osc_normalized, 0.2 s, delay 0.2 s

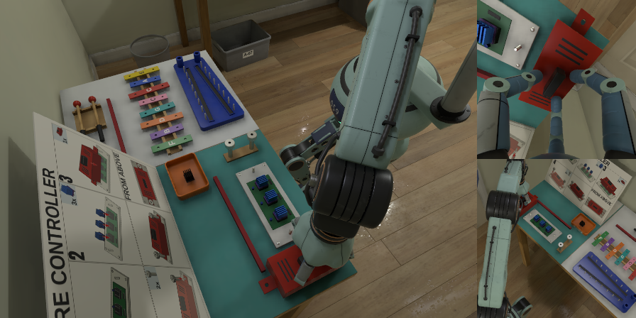R 394 430 862, 0 0 -100, -11 99 0, 44, tips 0 -31 146, 26 15 146, -26 15 146. Camera 573 555 1420, -19 -56 -81, -94 33 -1

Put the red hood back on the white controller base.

[0.000, 0.000, 0.000, 0.000, 0.000, 0.000, 0.48, 0.000, 0.026, 0.000, -0.026, -0.012, 0.000, 0.020, -0.012, 0.000]
